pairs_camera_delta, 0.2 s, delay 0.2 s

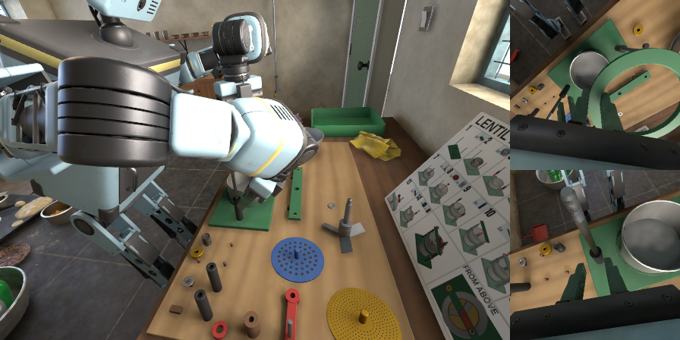R -24 77 578, -50 62 61, 32 -52 79, 31. L -32 -121 622, 10 85 52, 88 -32 35, 19. Base. Camera 1265, -9 -85 -52

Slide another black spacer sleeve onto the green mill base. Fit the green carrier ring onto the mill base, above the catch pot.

R: position x=+52 y=+19 z=-39 rotation rx=-2.7 ry=-7.8 rz=-13.8 | L: position x=-63 y=+38 z=-28 rotation rx=+0.3 ry=+1.0 rz=+0.2 grip=-19 | base forward=+0 left=+0 turn_left=+0.0
